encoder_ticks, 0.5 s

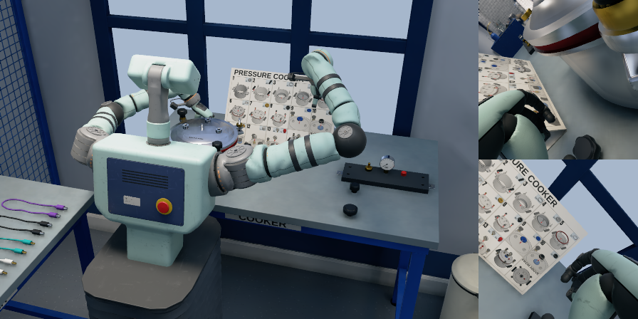R joints 104 107 -61 111 125 -96 65, 473 -378 1141, 0 0 -100, 100 -5 0, 28, tips 13 11 90, 13 67 91, 5 36 62. L joints 84 39 -53 69 129 -88 -23, 594 54 916, 0 0 -100, 1 100 0, 30, tips 13 -10 91, 13 -69 91, 5 -37 63. Torso joints 179. Base. Camera -1154 -606 1924, 82 25 -52, 28 -96 -1
3235,3264,1351,3311,3475,957,2784,28,13,11,90,13,67,91,5,36,62,3007,2496,1441,2835,3512,1047,1789,30,13,-10,91,13,-69,91,5,-37,63,179,0,0,2048

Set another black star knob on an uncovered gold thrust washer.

3234,3264,1351,3311,3474,958,2783,28,13,11,90,13,67,91,5,36,62,2970,2483,1423,2823,3483,1094,1738,30,13,-10,91,13,-69,91,5,-36,62,179,0,0,2048
